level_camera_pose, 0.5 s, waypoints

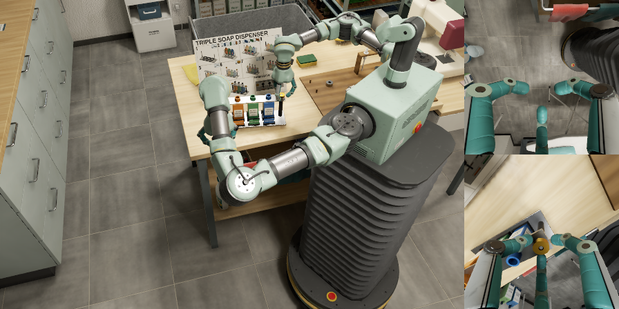R 169 1099 1348, 0 100 0, 55 0 -83, 36, tips 0 -25 147, 22 13 146, -23 13 147. L -76 917 866, 0 100 0, 73 0 68, 44, tips 0 30 132, 26 -15 133, -26 -15 133. Base. Camera 1231, -3 74 67, 100 4 0
R542775587500600500555500417036t500500500i500500500m500500500 L481729467500600500573500568044t500500500i500500500m500500500 B500500500

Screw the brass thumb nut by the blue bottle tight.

R542775587500600500561500420034t500501499i499499499m500501500 L481729467500600501573499568044
